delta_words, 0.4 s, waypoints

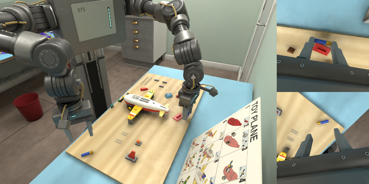R -215 445 404, 0 100 1, -94 0 -35, 55. L 191 518 573, 0 100 0, -57 0 -82, 42. Camera 1364, -3 56 82, 100 4 0

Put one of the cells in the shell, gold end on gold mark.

R right 0 tipaway 0 L left 72 up 51 away 31 cw 33 close 8
